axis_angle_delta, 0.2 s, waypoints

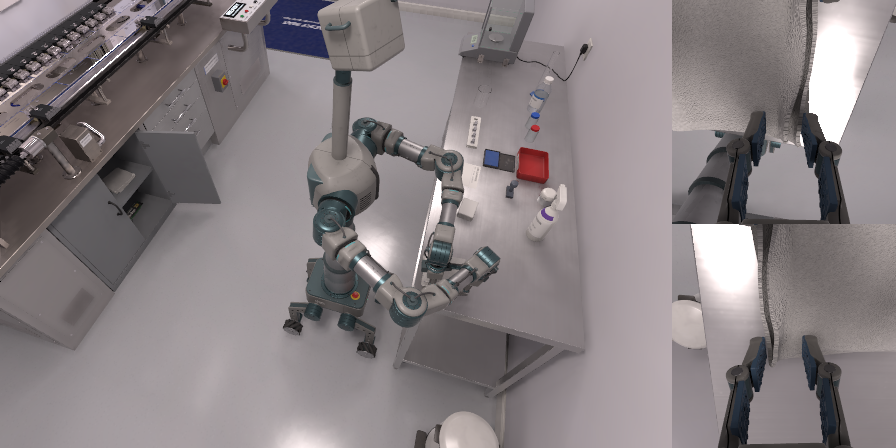R 511 -159 949, -8 5 -100, -13 99 6, 34. L 401 -171 951, 6 8 -100, 13 -99 -7, 34. Base. Camera 263 -900 2213, -17 56 -81, 95 30 0

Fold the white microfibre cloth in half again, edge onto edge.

right position: 0.8 -5.6 4.4; rotation: -1.00 0.00 0.07 0.6; gripper: 5.3
left position: 0.2 1.1 2.6; rotation: -0.65 0.31 -0.70 5.9; gripper: 4.7
base: 0.0 0.0 0.0
